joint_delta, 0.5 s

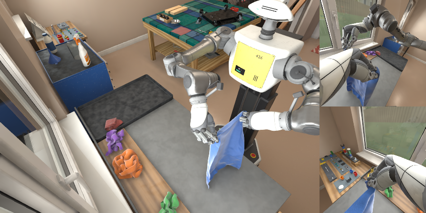R joints 84 20 -53 89 67 -63 71, 657 221 455, -24 52 -82, 91 42 0, 0, tips 17 41 135, 25 52 135, 8 54 137, -11 52 132. L joints 29 81 -1 130 122 -62 38, 465 225 454, -37 -60 -71, -86 52 0, 0, tips 18 -45 135, 26 -56 136, 7 -54 135, -11 -51 132. Torso joints 784. Base. Camera 1027 448 1061, -37 -59 -72, -81 59 -7

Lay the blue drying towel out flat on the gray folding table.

R436547487566474507486500t503525490i496488495m498490495r500501500 L510455404561377562558500t503477490i495516494m500505497r500499500 B500500500
